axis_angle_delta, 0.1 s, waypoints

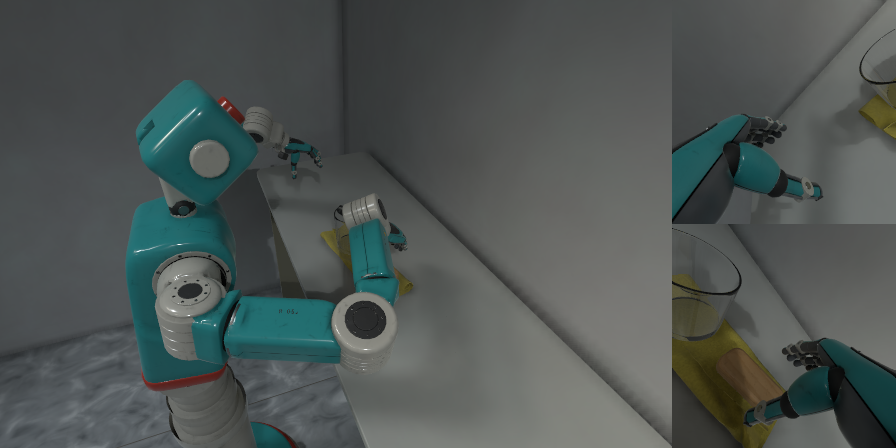R 406 4 79, -6 22 -97, 95 30 1, 62, tips 10 -5 82, 14 67 83, 3 67 83, -8 67 80, -18 67 68. L 329 268 152, 17 4 -99, -96 -21 -17, 59, tips 10 4 82, 14 -65 83, 3 -65 83, -9 -66 80, -18 -65 70. Camera 136 -535 546, 26 79 -56, 94 -33 -3

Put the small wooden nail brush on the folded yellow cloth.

right position: -2.8 -4.4 3.7; rotation: -0.50 -0.51 -0.70 8.5; thumb: 0.0 0.0 0.0; index: 0.0 0.1 -0.1; middle: 0.0 0.1 -0.1; ring: 0.0 -0.1 -0.1; little: -0.1 0.0 0.0
left position: -0.1 -0.1 0.1; gripper: 5.9; thumb: 0.0 0.0 0.0; middle: 0.0 0.0 0.0; ring: 0.0 0.0 0.0; little: 0.0 -0.1 0.0
